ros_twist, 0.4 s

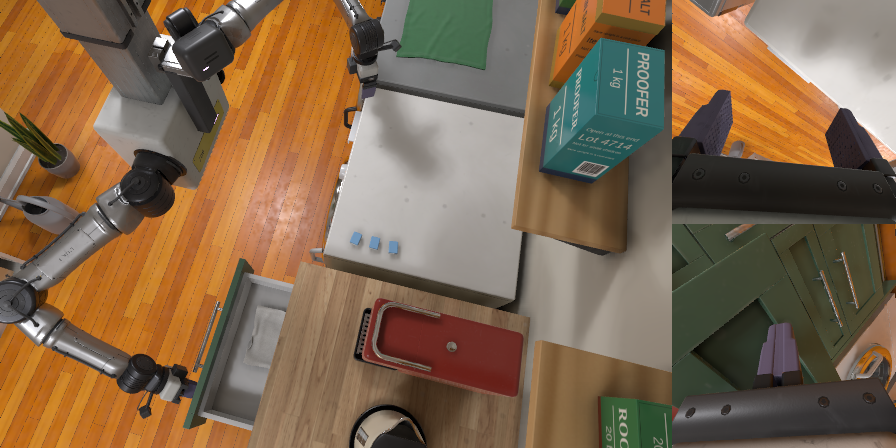R 233 -668 776, 76 -8 -65, -60 32 -74, 0. L 470 297 971, 0 0 -100, 50 -87 0, 94. Base. Camera 598 -535 2036, -8 32 -94, 97 24 0

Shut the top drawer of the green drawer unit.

right_twist: {linear: {x: 0.237, y: -0.002, z: -0.001}, angular: {x: -0.02, y: -0.15, z: 0.00}}
right_gripper: {position: 0.000}
left_twist: {linear: {x: 0.000, y: 0.000, z: 0.000}, angular: {x: 0.00, y: 0.00, z: 0.00}}
left_gripper: {position: 0.094}
cmd_vel: {linear: {x: 0.000, y: 0.000}, angular: {z: 0.000}}
